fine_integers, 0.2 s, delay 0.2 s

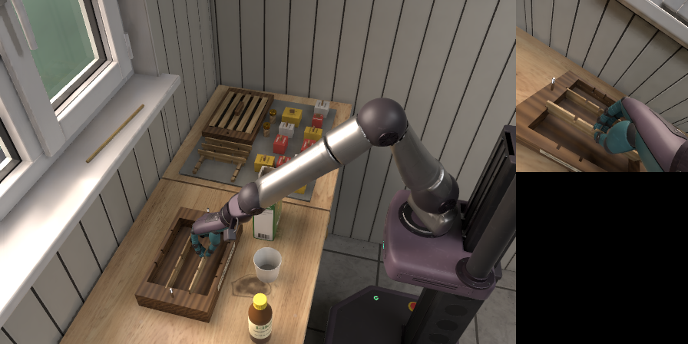R 617 240 77, 5 15 -99, 100 2 6, 0, tips 15 40 124, 23 54 125, 6 54 125, -10 42 56, -22 42 51. Base. Camera 284 886 1052, 20 -70 -69, -96 -27 -1
61746,24029,7686,-21397,-21973,-2261,0,1524,3957,12388,2323,5383,12494,596,5364,12539,-1045,4212,5599,-2193,4158,5142,0,0,0

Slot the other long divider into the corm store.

61543,24052,7368,-21332,-21912,-2276,0,1632,5354,11912,2243,4786,12290,549,4654,12189,-1066,4238,5564,-2121,4073,5217,-3,-10,0
